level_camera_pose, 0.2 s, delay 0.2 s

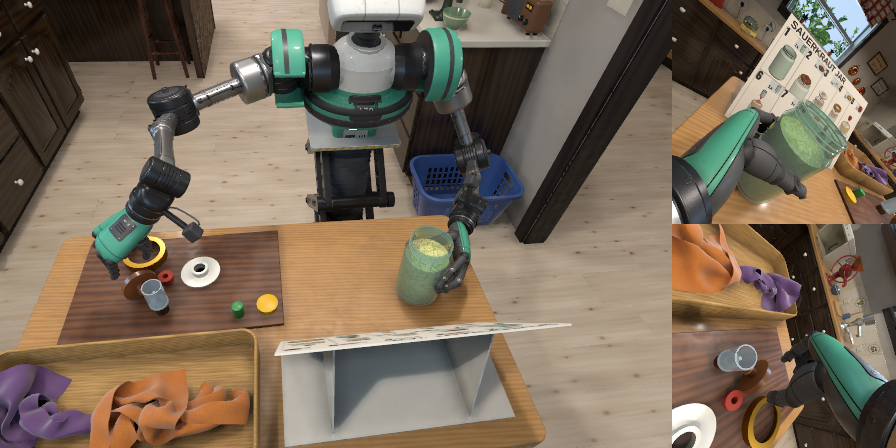R -374 642 480, -24 95 22, -67 0 -75, 35, tips 15 11 126, 16 78 129, 6 44 68, -10 40 61, -21 40 55. L 226 671 524, -88 20 -42, -43 1 90, 96, tips 15 12 123, 20 -104 125, 4 -99 125, -12 -99 122, -28 -94 107. Base. Camera 760, 4 73 69, 100 -5 0
R406660370476595522433500425035t500500500i500500500m500500500r500500500l500500500 L556668381412520458457501590096t500500500i500500500m500500500r500500500l500500500 B500500500

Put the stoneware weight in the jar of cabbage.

R405667370474593527428500431048t500490498i500514497m500500506r500500505l500499504 L556668381412520458457501590084t500482505i500509502m500510500r500502501
